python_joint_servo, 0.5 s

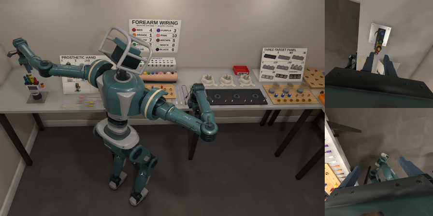R joints 91 91 -84 136 -85 95 -90, 290 -343 1023, 0 0 -100, -71 -70 0, 110. L joints 83 135 -79 54 -90 98 -130, -122 759 1066, 0 0 -100, 76 65 0, 28. Torso joints 427. Base. Camera -728 -755 2120, 60 38 -71, 59 -81 6
right.servo_j([1.593, 1.590, -1.475, 2.368, -1.488, 1.655, -1.567])
right.gripper.move(0.110)
left.servo_j([1.444, 2.352, -1.371, 0.940, -1.564, 1.711, -2.261])
left.gripper.move(0.028)
torso.move(0.427)
base.move(0.000, 0.000, 0.000)

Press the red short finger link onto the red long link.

right.servo_j([1.594, 1.590, -1.473, 2.368, -1.485, 1.657, -1.568])
left.servo_j([1.479, 2.491, -1.342, 1.459, -1.517, 1.750, -1.877])
torso.move(0.426)
